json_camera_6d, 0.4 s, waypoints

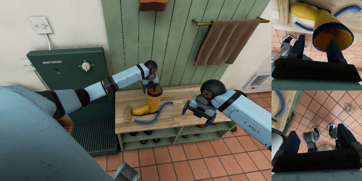R 277 121 558, 0 71 71, 79 44 -44, 94. L 88 -6 787, 5 70 71, 99 -12 6, 56. Head 38 45. Camera 1277, 0 -71 -71
{"right": {"position": [0.277, 0.121, 0.558], "rotation": [0.617, -0.556, 0.557, 0.787, 0.436, -0.437], "gripper": 0.094}, "left": {"position": [0.088, -0.006, 0.787], "rotation": [-0.130, -0.699, 0.703, 0.990, -0.124, 0.060], "gripper": 0.056}, "head": [0.665, 0.785]}

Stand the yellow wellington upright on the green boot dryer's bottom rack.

{"right": {"position": [0.277, 0.121, 0.558], "rotation": [0.617, -0.556, 0.557, 0.787, 0.436, -0.437], "gripper": 0.094}, "left": {"position": [0.089, 0.021, 0.816], "rotation": [-0.130, -0.700, 0.702, 0.990, -0.127, 0.058], "gripper": 0.056}, "head": [0.668, 0.787]}
